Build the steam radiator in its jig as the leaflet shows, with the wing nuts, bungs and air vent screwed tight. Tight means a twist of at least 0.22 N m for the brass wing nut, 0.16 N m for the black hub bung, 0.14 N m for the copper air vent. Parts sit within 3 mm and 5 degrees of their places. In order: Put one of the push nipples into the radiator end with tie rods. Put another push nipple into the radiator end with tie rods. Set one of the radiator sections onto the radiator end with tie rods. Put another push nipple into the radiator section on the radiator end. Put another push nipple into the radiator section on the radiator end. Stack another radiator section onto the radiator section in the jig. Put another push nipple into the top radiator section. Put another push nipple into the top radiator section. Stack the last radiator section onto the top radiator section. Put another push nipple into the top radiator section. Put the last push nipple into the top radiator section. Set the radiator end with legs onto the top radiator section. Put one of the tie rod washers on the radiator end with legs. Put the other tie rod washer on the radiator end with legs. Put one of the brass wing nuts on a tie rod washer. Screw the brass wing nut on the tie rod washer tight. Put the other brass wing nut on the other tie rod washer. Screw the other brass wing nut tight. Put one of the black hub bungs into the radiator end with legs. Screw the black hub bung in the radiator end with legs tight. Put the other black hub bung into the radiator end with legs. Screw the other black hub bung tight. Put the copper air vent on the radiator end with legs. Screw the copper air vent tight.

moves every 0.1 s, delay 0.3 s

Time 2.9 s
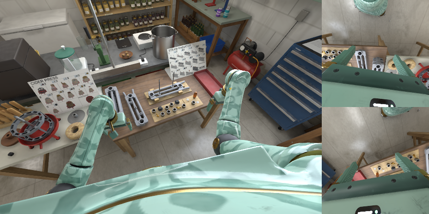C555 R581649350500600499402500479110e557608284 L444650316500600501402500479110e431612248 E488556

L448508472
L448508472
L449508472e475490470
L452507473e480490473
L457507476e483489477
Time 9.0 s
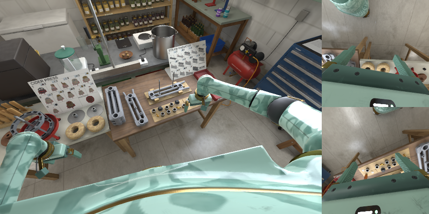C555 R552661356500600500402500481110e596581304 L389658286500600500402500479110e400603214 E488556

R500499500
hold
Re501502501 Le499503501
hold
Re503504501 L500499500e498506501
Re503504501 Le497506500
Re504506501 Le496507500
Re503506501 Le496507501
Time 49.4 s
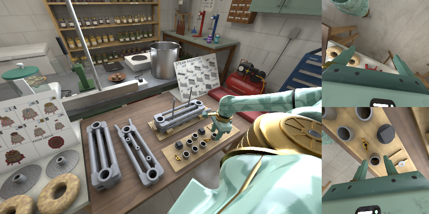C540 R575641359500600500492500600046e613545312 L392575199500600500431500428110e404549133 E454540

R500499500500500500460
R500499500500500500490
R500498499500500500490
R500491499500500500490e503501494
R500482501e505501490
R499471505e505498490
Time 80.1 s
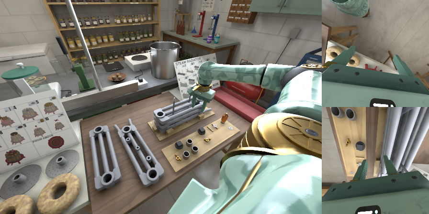C540 R550614380501600501423500564046e599542331 L392575199500600500431500428110e404549134 E454540

R482523452499483500500e498502503
R487529465498488500500e492502507
R492531479499493501500e490503510
R496526489e491503509
R499518495500499500500e494502505
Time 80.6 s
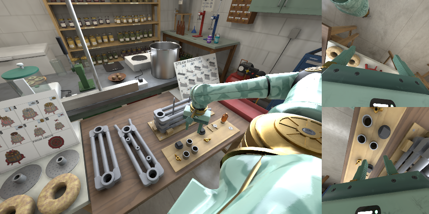C540 R540625353501600501406500535046e602543327 L392575199500600500431500428110e404549134 E454540

R500509499
R500503500
hold
hold
R500507500
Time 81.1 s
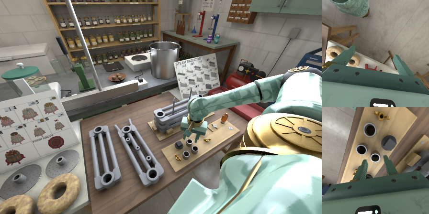C540 R538636349500600501405500531046e598544331 L392575199500600500431500428110e404549134 E454540

R500514500
R500515500
R500512500
hold
R501502500500500500460
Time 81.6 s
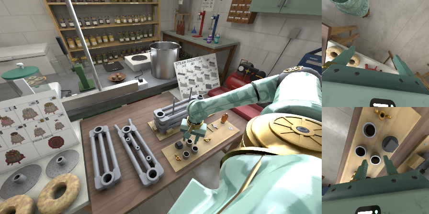C540 R538640349500600500405500531046e597545333 L392575199500600500431500428110e404549133 E454540

R501500500500500500460
R500500500500500500460
hold
R500498500
R500490500
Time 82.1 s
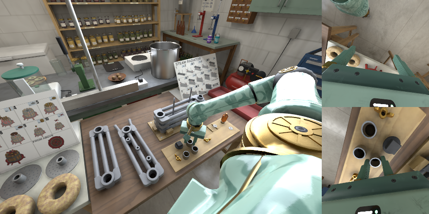C540 R538642349500600500405500531032e596545334 L392575199500600500431500428110e404549134 E454540

R499480500
R497468502
R492459506500502500500
R482457514499506500500
R471460521499509500500
R463466527500510500500
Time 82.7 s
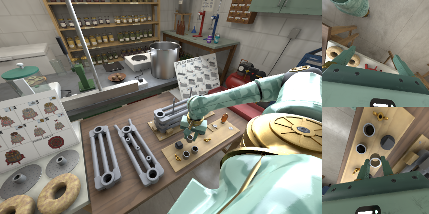C540 R537632349500600501405500532032e599544331 L392575199500600500431500428110e404549134 E454540

R459471530500512500500
R459474530500512500500
R459474530501512500500e462494524
R464477526501511500500e463490520
R468479523500509500500
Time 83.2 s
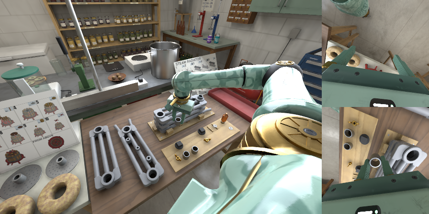C540 R520613362500600499413500549032e589544339 L392575199500600500431500428110e404549133 E454540

R475486518500507500500
R482494514501506500500
R489503509
R494509504
R498507501500501501500
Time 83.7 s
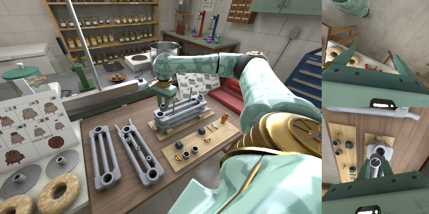C540 R503603375501600499422501563032e571540349 L392575199500600500431500428110e404549133 E454540

hold
R501500499
hold
R501501500
R500507500
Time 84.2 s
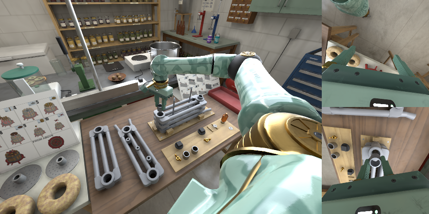C540 R500606377500600500424500565032e567541350 L392575199500600500431500428110e404549133 E454540

R500514500
R500518500
R501519500
R501517500
R500512500
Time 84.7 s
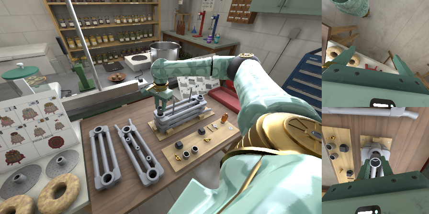C540 R500610377500600500424500565032e567542350 L392575199500600500431500428110e404549133 E454540

R501507500
R501502500500500500514
hold
hold
hold
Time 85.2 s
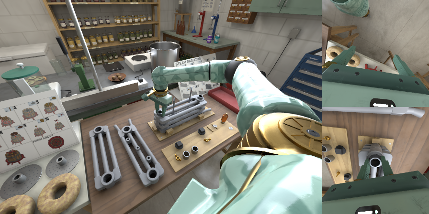C540 R500617377500600500424500565037e566544351 L392575199500600500431500428110e404549134 E454540

R500499499
R500492499
R498485498500498500540
R491487493501495500540
R482494486500491500540
R471502478500485500524
R463508472500480500500
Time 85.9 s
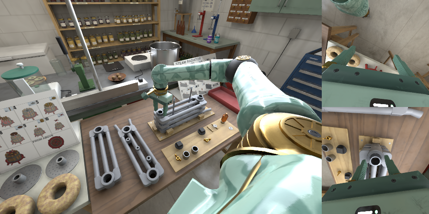C540 R500614376500600500424500564067e566543350 L392575199500600500431500428110e404549133 E454540

R457511468500478500500
R455512466500477500500
R454513465500476500500
R454512465500476500500
R455512465500477501500e454507496
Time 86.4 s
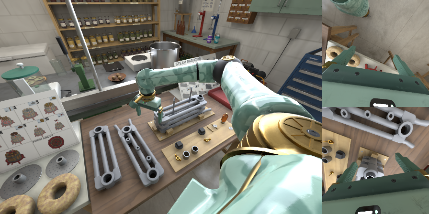C540 R483615364500600500408500539110e553545353 L392575199500600500431500428110e404549134 E454540

R454512465500476501500
R454512466500476501500
R455512466500476501500
R457512467500478501500
R461512470500480501500
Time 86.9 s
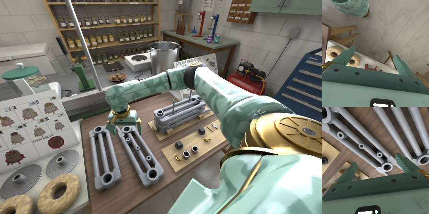C540 R458623345500600500400500495110e528550352 L392575199500600500431500428110e404549134 E454540

R470515477500484501500
R479520485500489501500
R490519493
R497516498501498500500
R500509501
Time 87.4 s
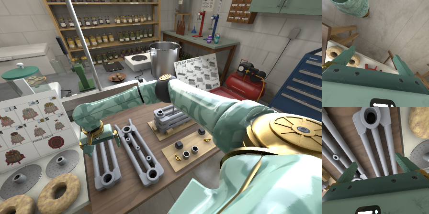C540 R437630329500600500410500457110e506557342 L392575199500600500431500428110e404549134 E454540

R500503500500500501500
hold
R501499501
R500500502
R497502507
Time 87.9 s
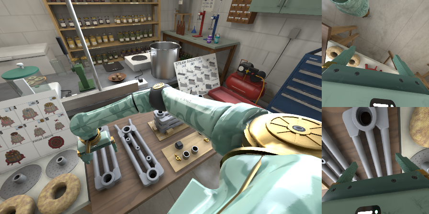C540 R434637327500600500412500452110e502562339 L392575199500600500431500428110e404549134 E454540

R493504513
R490507518500501500500
R490511520
R493514515
R496516509
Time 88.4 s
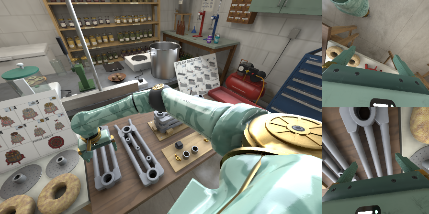C540 R432638330500600500412500453110e501562338 L392575199500600500431500428110e404549134 E454540

R499516503
R500513501
R500507500
hold
hold
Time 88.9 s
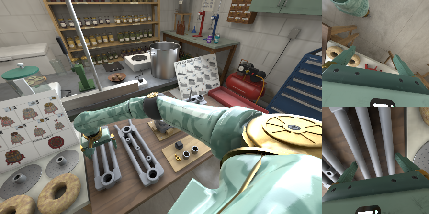C540 R429646337500600500411500453110e497567333 L392575199500600500431500428110e404549134 E454540

R500499500500500500475
hold
hold
hold
R501498500
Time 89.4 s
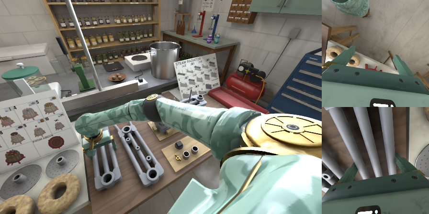C540 R429648336500600500412500453100e497568332 L392575199500600500431500428110e404549134 E454540

R501491500
R501481500
R502466502500501501500
R505456505500503501500
R513452512500507500500
R521456519500510500500
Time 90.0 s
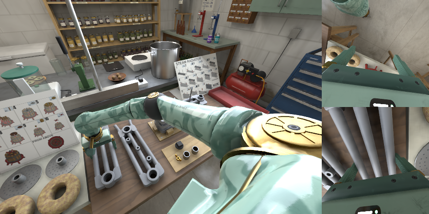C540 R430644336501600500411500454100e498567333 L392575199500600500431500428110e405549133 E454540

R529463527500513500500
R535468531500516500500e534479522
R536469533500517500500e536479519
R536469533500517500500e536480515
R536468532500517501500e536480513
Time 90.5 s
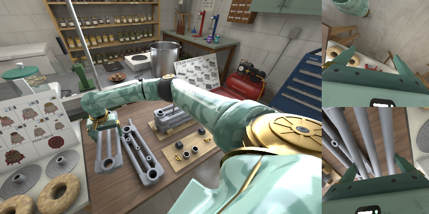C540 R440626346500600500404500471100e509556344 L392575199500600500431500428110e405549133 E454540

R536468531500517501500e534481511
R538468531500517500500e535483508
R539468530501518500500e534483506
R539468528501518500500e534484503
R540468525500517500500e535485501
